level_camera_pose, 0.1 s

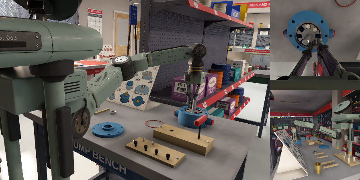R 296 293 1011, 0 100 0, -79 0 61, 12. Base. Camera 399, 1 24 97, 100 -3 0
R574573503500600500421500561012 B500500500

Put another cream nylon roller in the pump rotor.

R574576503500600500421500561000
